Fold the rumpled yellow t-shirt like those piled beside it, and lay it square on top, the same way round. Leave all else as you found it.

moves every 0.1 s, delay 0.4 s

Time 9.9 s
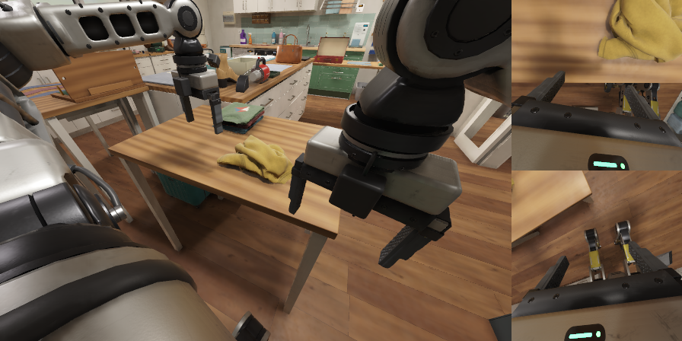C539 R526553284500600500579500438110e590518256 L463550360500600500579500439110e409504314 E538539

hold
R500498500 L500498500
R500493500e500493500 L500493500e500493500
R500487500e500486500 L500487500e500486500
R500481500e500481500 L500481500e500481500
R500476500e500478500 L500477500e501478500
R500474500e499477500 L500475500e501477500
R500478500e500478500 L500477500e500479500
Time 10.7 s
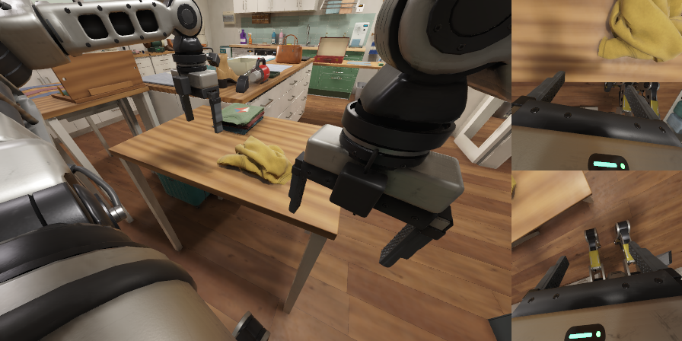C539 R526553284500600500579500438110e590519256 L463550360500600500579500439110e409505314 E538539

R500479500e500479500 L500478500e500479500
R500479500e500479500 L500479500e500479500
R500479500e500479500 L500479500e500479500
R500480500e500479500 L500480500e500479500
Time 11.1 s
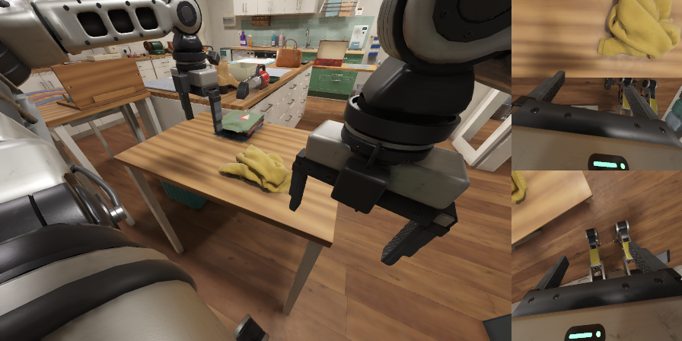C539 R526551284500600500579500438110e589519256 L463548360500600500579500439110e409505314 E538539

R500479500e500479500 L500479500e500479500
R500480500e500480500 L500480500e500479500
R500480500e500480500 L500480500e500480500
R500481500e500480500 L500480500e500480500
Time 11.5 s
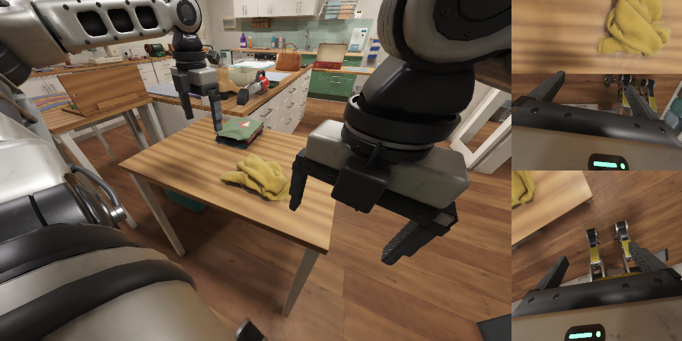C539 R526551284500600500579500438110e589519256 L463548360500600500579500439110e409505314 E538539

R500480500e500480500 L500480500e500480500
R500482500e501481500 L500482500e499481500
R500487500e501484500 L500488500e499484501
L500495500
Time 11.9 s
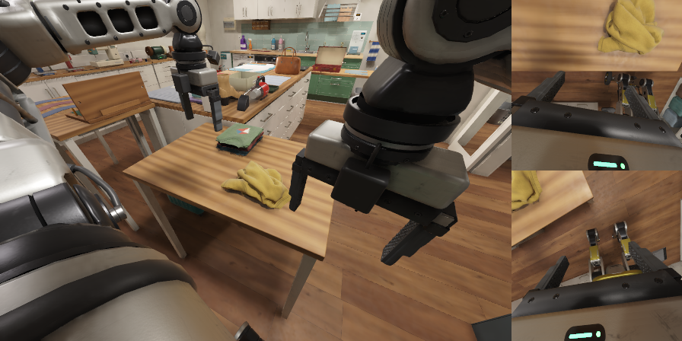C539 R526551284500600500579500438110e589519256 L463548360500600500579500439110e409505314 E538539

R500499500
hold
hold
hold
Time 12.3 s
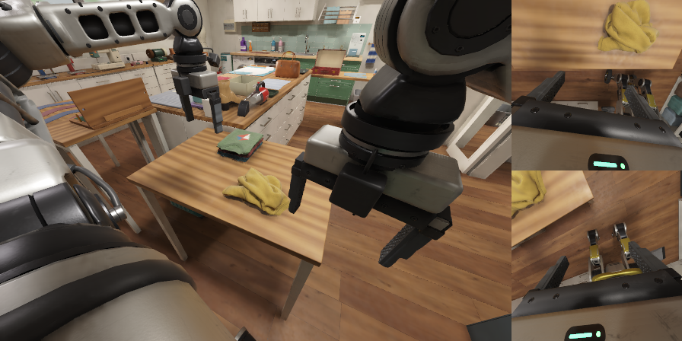C539 R526553284500600500579500439110e590519256 L463550360500600500579500439110e409505314 E538539

hold
B500500503
B500500509
B500500516
B500500523
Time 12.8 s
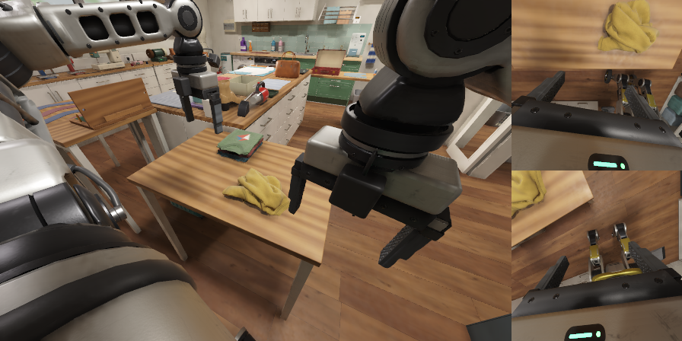C539 R526553284500600500579500438110e590518256 L463550360500600500579500439110e409504314 E538539

L499500500 B500500530
B500500537
B500500543
B500500549
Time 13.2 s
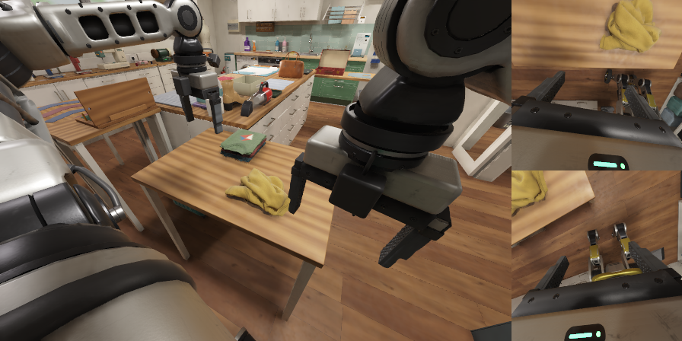C539 R526553284500600500579500438110e590518256 L463550360500600500579500439110e409504314 E538539

L499500499 B500500555
B500500561
B500500566
B500500570
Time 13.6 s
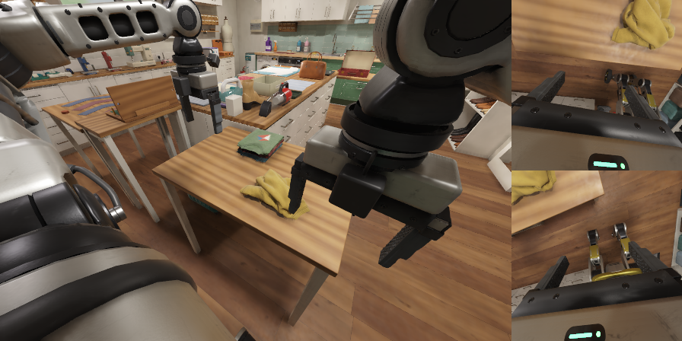C539 R526553284500600500579500439110e590518256 L463550360500600500579500439110e408504314 E538539

B500500573
R499500500 B500500576
B500500579
B500500581
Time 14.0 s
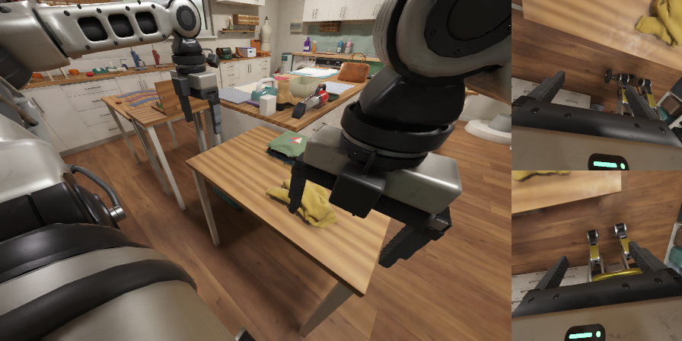C539 R526553284500600500579500438110e590518256 L463550360500600500579500439110e408505314 E538539

L499499500 B500500583
B500500584
B500500584
B500500583
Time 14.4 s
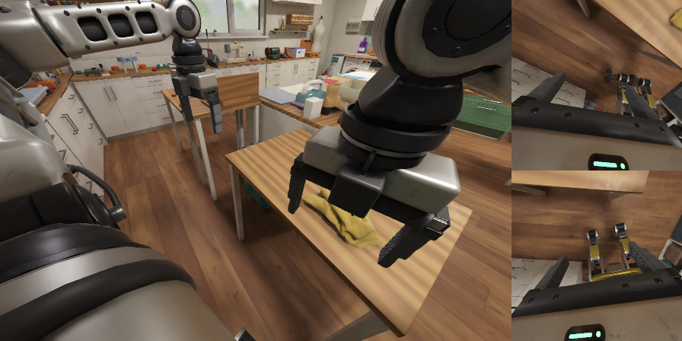C539 R526553284500600500579500439110e589518256 L463550360500600500579500439110e408505314 E538539

B500500581
B500500579
B500500577
B500500575
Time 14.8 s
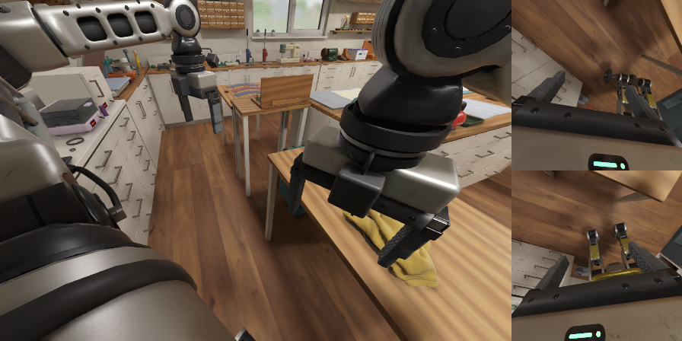C539 R526553284500600500579500438110e589518256 L463550360500600500579500439110e408505314 E538539

B500500571
L501500500 B500500567
B500500562
B500500557
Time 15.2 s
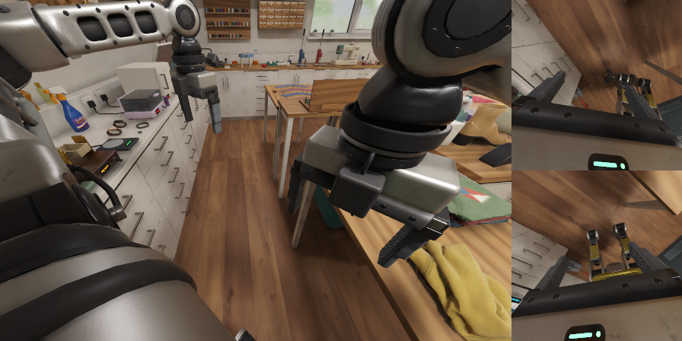C539 R526553284500600500579500438110e589518256 L463550360500600500579500439110e408505314 E538539

B500500551
B500500545
R501500500 B500500539
L501500500 B500500532
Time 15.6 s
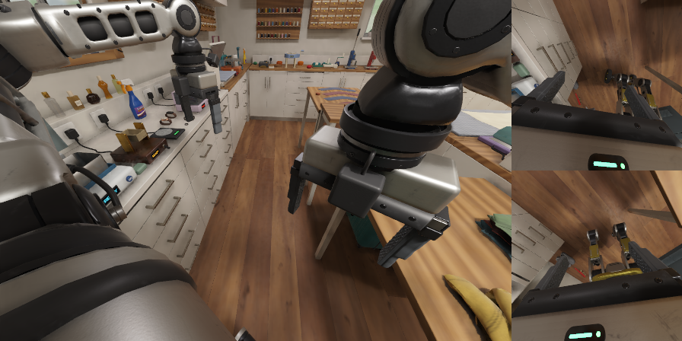C539 R526553284500600500579500438110e589518256 L463550360500600500579500439110e408505314 E538539

B500500525
B500500518
L501500500 B500500511
B501500504
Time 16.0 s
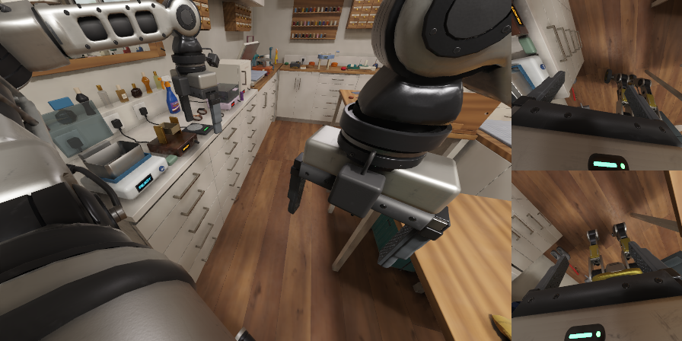C539 R526553284500600500579500438110e589518256 L463550360500600500579500439110e408505314 E538539

B507500500
R501500500 B518500500
B531500500
B543500500
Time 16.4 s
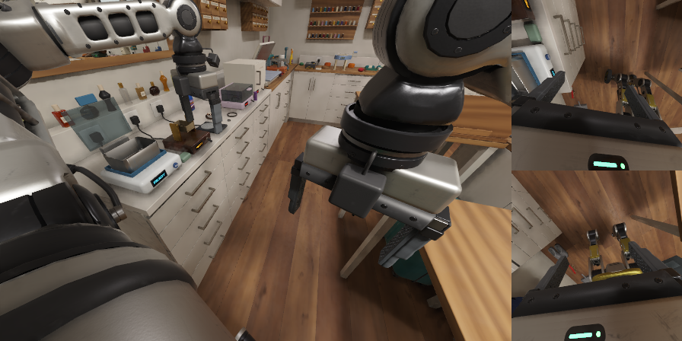C539 R526553284500600500579500438110e590518256 L463550360500600500579500439110e409504314 E538539

B552500500
B558500500
B562500500
B564500500
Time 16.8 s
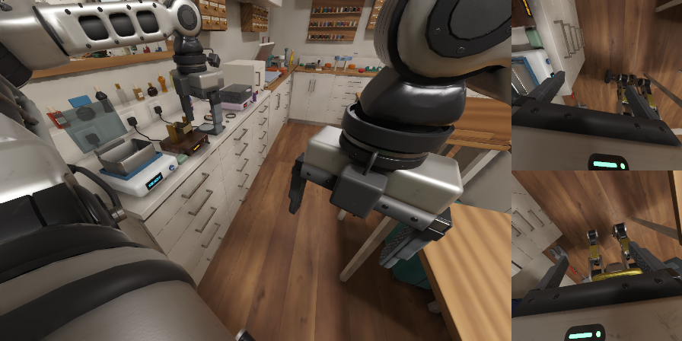C539 R526553284500600500579500438110e590518256 L464550360500600500579500439110e409504314 E538539

B563500500
B560500500
B554500501
B546500501
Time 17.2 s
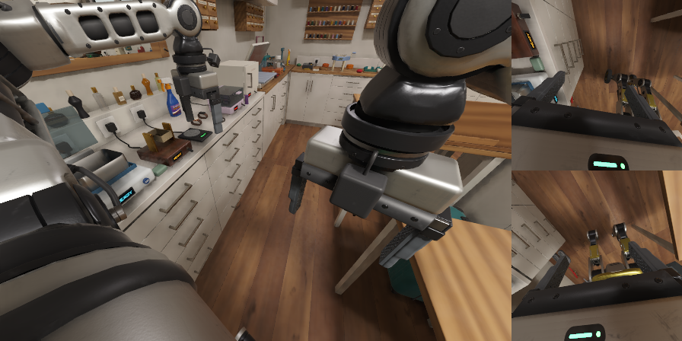C539 R526553284500600500579500438110e590518256 L463550360500600500579500439110e409504314 E538539

B536500500
B524500499
B512500500
B503500498
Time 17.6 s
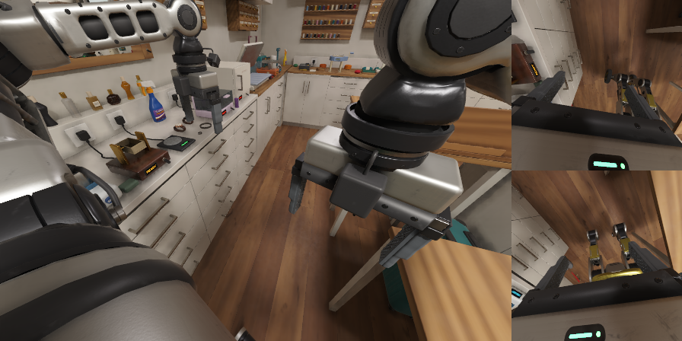C539 R526553284500600500579500438110e589518256 L463550360500600500579500439110e408504314 E538539

B500500492
B501500484
B503500476
L501501501 B504500468
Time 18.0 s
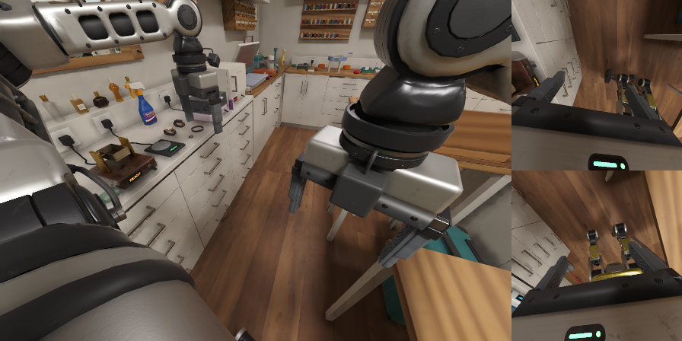C539 R526553284500600500579500439110e589518255 L463550360500600500579500439110e408504314 E538539

L501500500 B504500460
B505500453
L501500500 B506500447
R501500500 B506500441
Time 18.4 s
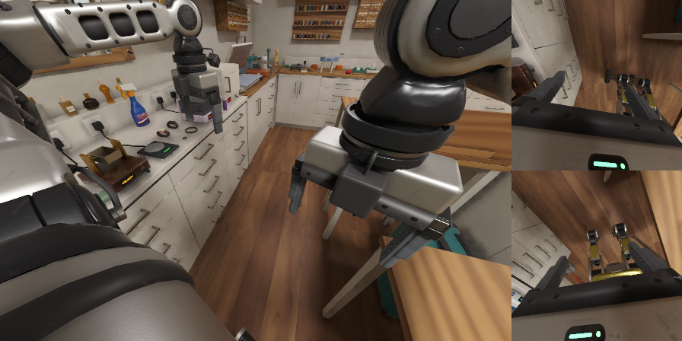C539 R526553284500600500579500438110e590518256 L463550360500600500579500439110e409504314 E538539

B506499435
L501499500 B507499430
B507500426
B507500423
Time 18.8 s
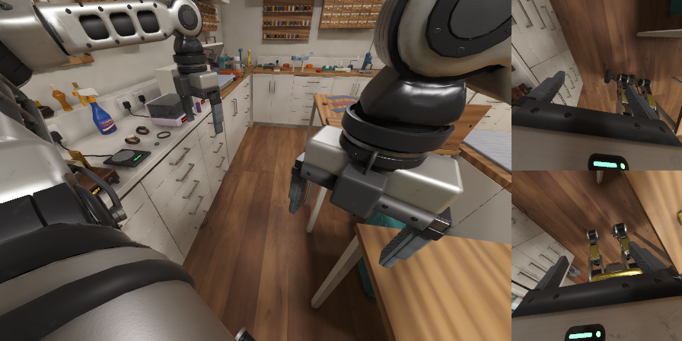C539 R526553284500600500579500438110e590518256 L464550360500600500579500439110e409504314 E538539

B508499421
B508499419
L501500500 B508499418
B508500418
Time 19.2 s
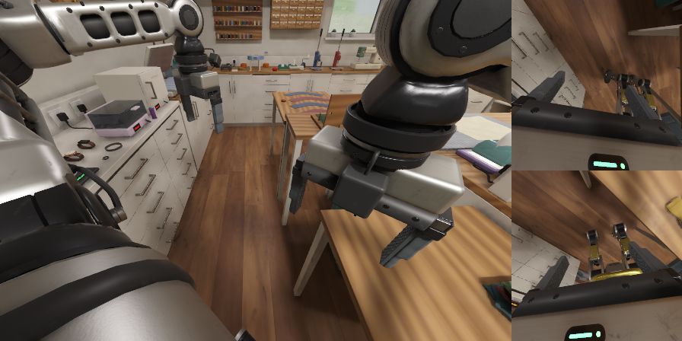C539 R526553284500600500579500438110e590518256 L464550360500600500579500439110e409504314 E538539

B508500418
B508500420
B508499422
B507499425
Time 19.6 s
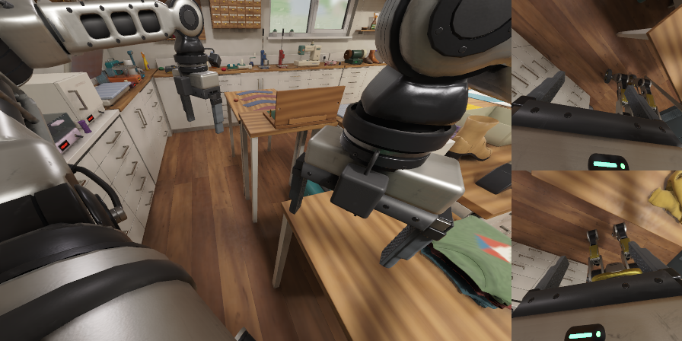C539 R526553284500600500579500438110e590518256 L464550360500600500579500439110e409504314 E538539

B507499429
B506500434
B506500439
L499500500 B505500444
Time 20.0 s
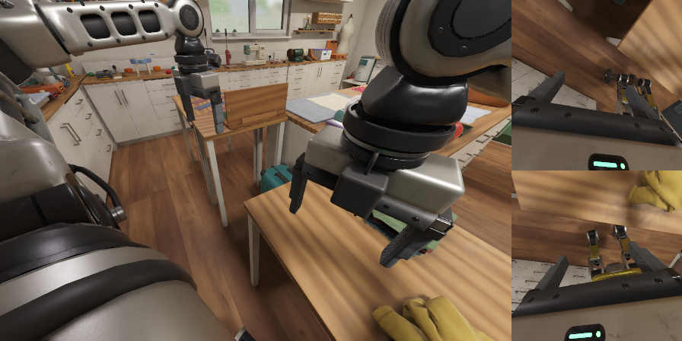C539 R526553284500600500579500438110e590518256 L464550360500600500579500439110e409504314 E538539

B505500450
B504500458
B504500465
L499500499 B503500473
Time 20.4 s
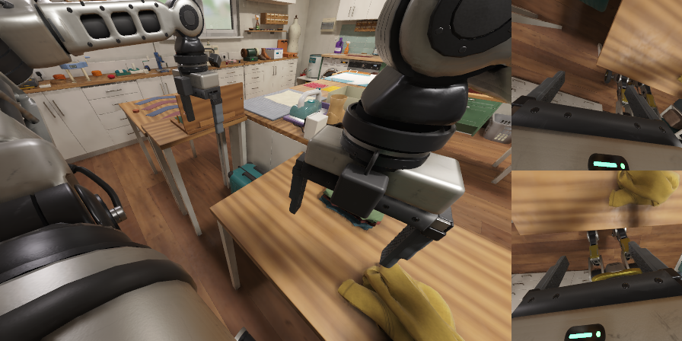C539 R526553284500600500579500438110e590518256 L464550360500600500579500439110e409504314 E538539

B502500480
R499500500 L499500500 B501500488
L498500500
hold
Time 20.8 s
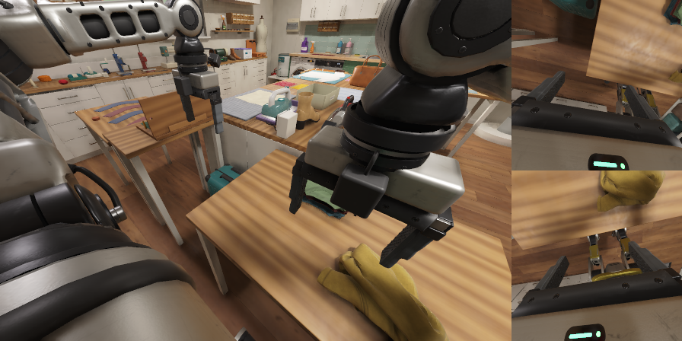C539 R526553284500600500579500438110e590518256 L464550360500600500579500439110e409504314 E538539

hold
hold
hold
E496501
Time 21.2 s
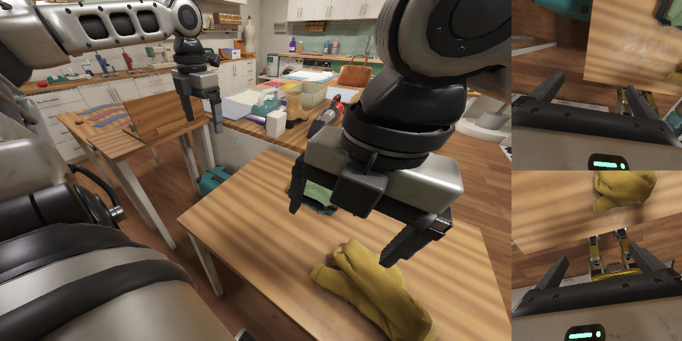C539 R526553284500600500579500439110e590518256 L463550360500600500579500439110e409504314 E538539

E477507
E446516
E413525
E391531
E387532
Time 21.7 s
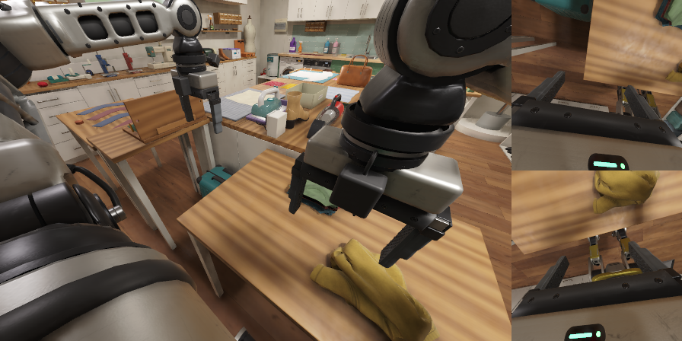C539 R526553284500600500579500439110e590518256 L463550360500600500579500439110e408504314 E538539

E402528
E433519
hold
hold
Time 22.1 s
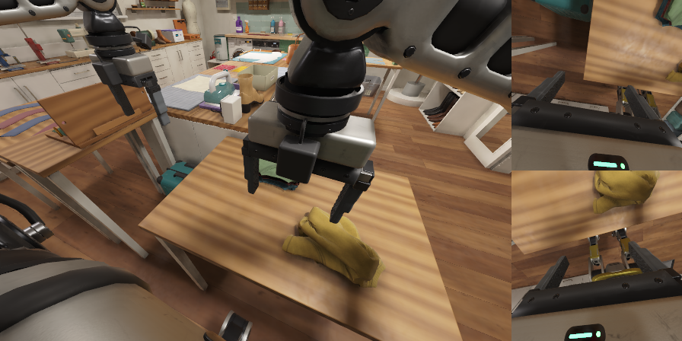C544 R509551290500600500594500465110e577516283 L425548344500600500594500466110e387503283 E521544

hold
hold
hold
hold
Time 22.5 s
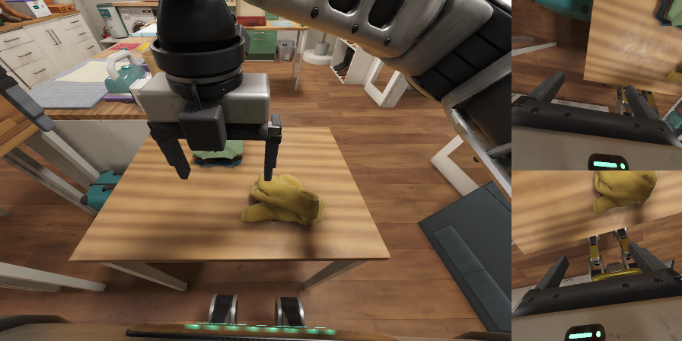C550 R488549291500600500600500499110e555515307 L391546313500600500600500499110e376501243 E501550

R505502501500498500500
R511504503501495500496e514496499
R518506504501492500500e523493498
R523508505501489501495e530493496
R528510507501486501500e536494494
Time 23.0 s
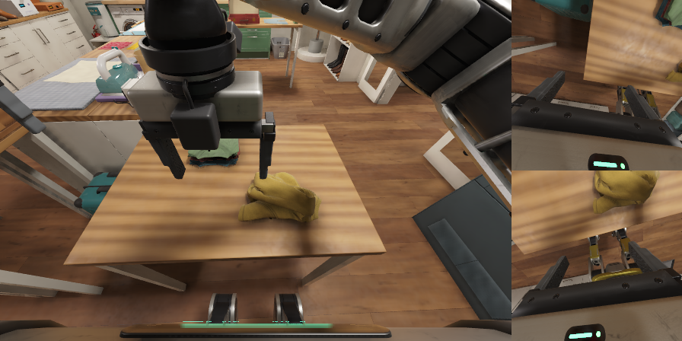C550 R487549290500600500600500501110e554515308 L390546311500600500600500501110e376501241 E500550

R531510508502485501497e538499493
R532511508502485501500e536505492
R532512508502485500497e535513492
R532512509502484500500e536515490
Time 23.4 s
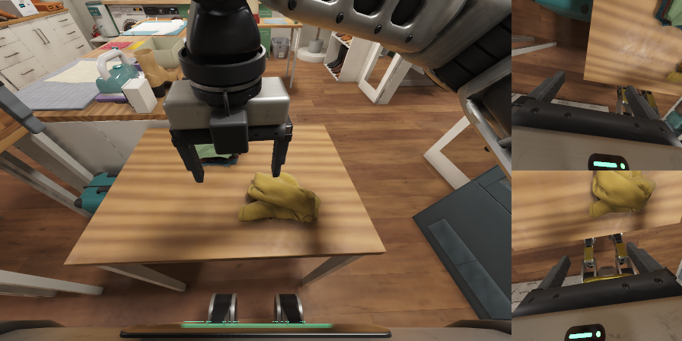C550 R494552292499600501599501512103e563513307 L390546311500600500600500501110e376501241 E500550

R532512510502484500496e535516488
R532511510502485500500
R531511510502485500497
R531512509502484500500
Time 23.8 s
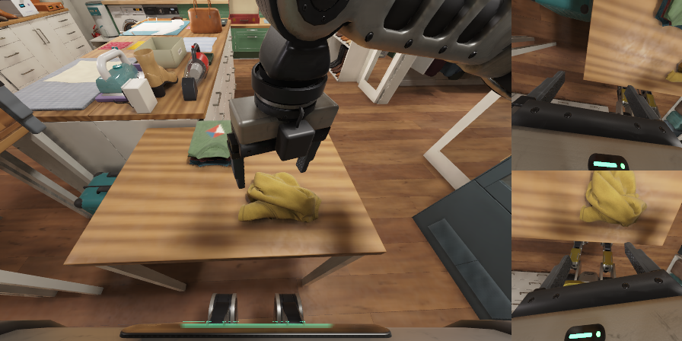C550 R508557296497600504594501535097e580515304 L390546311500600500600500501110e376501241 E500550

R532512508502484501497
R532511509502484501500
R532510509502484500497
R533511509502485500500
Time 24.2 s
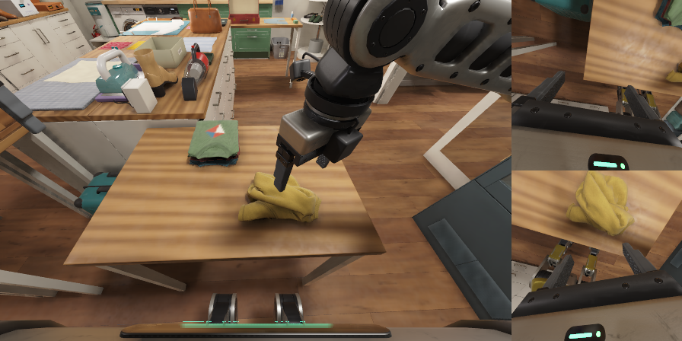C550 R522562300495600506583501556090e595522298 L390546311500600500600500501110e376501241 E500550

R534512509502485500496
R533511508502484500500
R532511508502484501497
R532512508502484501500
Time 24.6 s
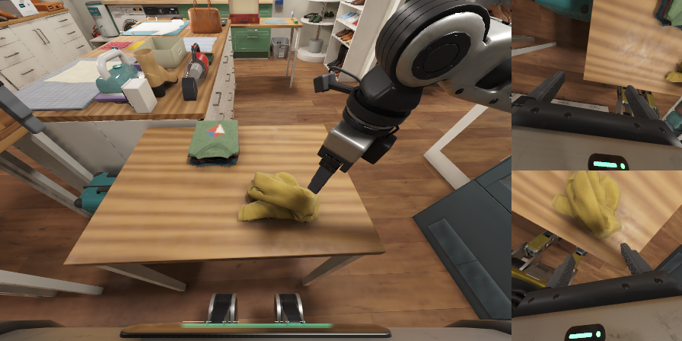C550 R536567304492599507567500574084e609528287 L390546311500600500600500501110e376501241 E500550

R533512508502484500497
R533511509502484500500
R532510509502485500497
R530510507502486500500
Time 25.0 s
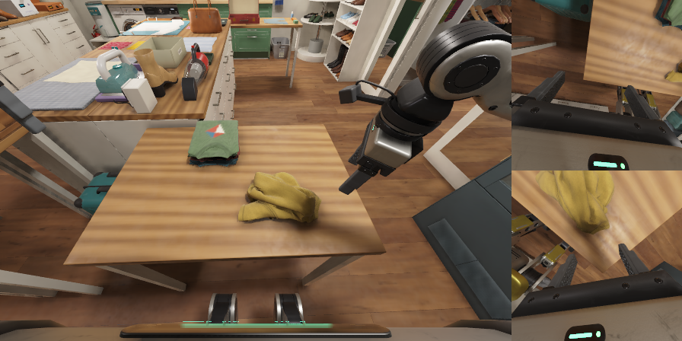C550 R550572308489599508548498588077e620531273 L390546311500600500600500501110e376501241 E500550

R526509506502488501500
R519507505501491500500
R512505504501493500500
hold
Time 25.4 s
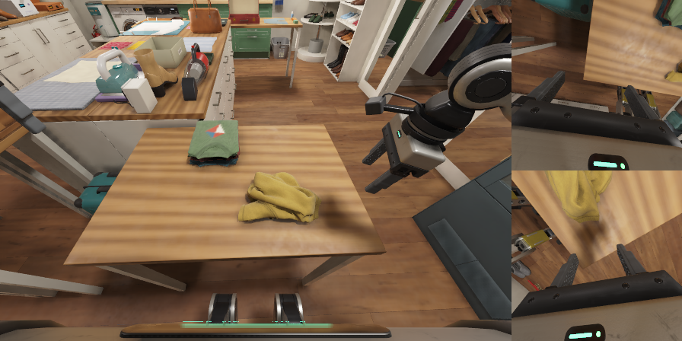C550 R565577312487599508526496597071e626532260 L390546311500600500600500501110e376501241 E500550

R501500500500499500503
hold
R500500500500500500496
hold
